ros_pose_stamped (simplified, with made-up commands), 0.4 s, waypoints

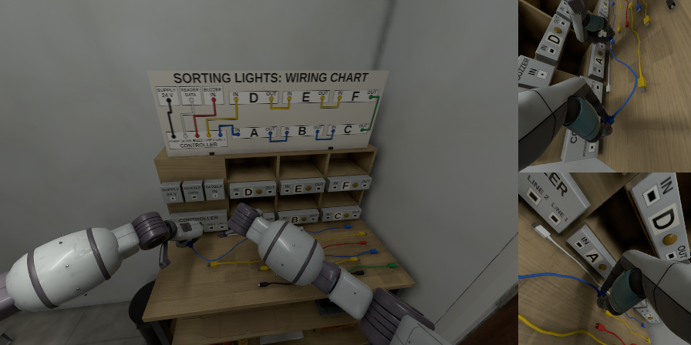R 748 -20 72, 8 -40 -91, 100 2 8, 2, tips 22 42 153, 24 74 155, 9 56 78. L 700 283 76, 36 31 -88, -65 76 0, 2, tips 22 -42 153, 24 -73 156, 9 -56 78. Base. Head 0 29. Camera 156 0 695, 88 0 -48, 0 -100 0
right_pose: {position: {x: 0.7481, y: -0.0199, z: 0.0715}, orientation: {x: 0.691, y: 0.692, z: -0.117, w: 0.173}}
right_gripper: {position: 0.0021}
right_thumb: {thumb_x: 0.0222, thumb_y: 0.0424, thumb_z: 0.1531}
right_index: {index_x: 0.0239, index_y: 0.0736, index_z: 0.1551}
right_middle: {middle_x: 0.0089, middle_y: 0.0561, middle_z: 0.0780}
left_pose: {position: {x: 0.6999, y: 0.2830, z: 0.0756}, orientation: {x: -0.334, y: 0.911, z: 0.085, w: 0.227}}
left_gripper: {position: 0.0018}
left_thumb: {thumb_x: 0.0220, thumb_y: -0.0422, thumb_z: 0.1534}
left_index: {index_x: 0.0239, index_y: -0.0729, index_z: 0.1557}
left_middle: {middle_x: 0.0089, middle_y: -0.0559, middle_z: 0.0784}
base: {forward: 0.0000, left: 0.0000, turn_left: 0.000}
head: {pan: -0.001, tilt: 0.501}

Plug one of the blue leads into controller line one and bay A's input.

right_pose: {position: {x: 0.7523, y: -0.0178, z: 0.0729}, orientation: {x: 0.708, y: 0.678, z: -0.104, w: 0.170}}
right_gripper: {position: 0.0000}
right_thumb: {thumb_x: 0.0245, thumb_y: 0.0534, thumb_z: 0.1501}
right_index: {index_x: 0.0255, index_y: 0.0637, index_z: 0.1520}
right_middle: {middle_x: 0.0089, middle_y: 0.0562, middle_z: 0.0779}
left_pose: {position: {x: 0.7160, y: 0.2409, z: 0.0741}, orientation: {x: -0.241, y: 0.940, z: 0.059, w: 0.233}}
left_gripper: {position: 0.0003}
left_thumb: {thumb_x: 0.0241, thumb_y: -0.0602, thumb_z: 0.1475}
left_index: {index_x: 0.0268, index_y: -0.0531, index_z: 0.1489}
left_middle: {middle_x: 0.0088, middle_y: -0.0560, middle_z: 0.0783}
base: {forward: 0.0002, left: 0.0002, turn_left: 0.000}
